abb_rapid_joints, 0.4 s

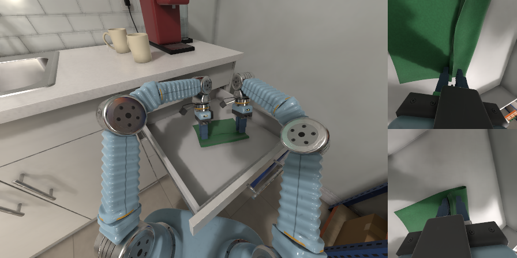R joints -2 48 32 57 -38 112 98, 546 -137 648, -34 -15 -93, -85 -36 37, 20. L joints -13 35 15 79 -9 90 -34, 473 38 648, -34 -15 -93, -85 -37 37, 20. Torso joints 184. Camera 55 14 1091, 71 12 -69, 17 -99 0
T_ROB_R: MoveAbsJ [-2.4,47.9,31.9,57.4,-38.2,111.9,98.1], vmax, fine, tool0;
T_ROB_R: g_MoveTo 20.1;
T_ROB_L: MoveAbsJ [-12.9,34.8,15.4,78.8,-9.0,90.3,-33.8], vmax, fine, tool0;
T_ROB_L: g_MoveTo 20.2;
Set_torso [183.6];

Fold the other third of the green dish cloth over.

T_ROB_R: MoveAbsJ [-5.0,50.0,31.7,49.2,-40.2,110.4,95.5], vmax, fine, tool0;
T_ROB_R: g_MoveTo 26.1;
T_ROB_L: MoveAbsJ [-15.2,36.2,13.8,72.2,-14.9,92.7,-34.5], vmax, fine, tool0;
T_ROB_L: g_MoveTo 26.2;
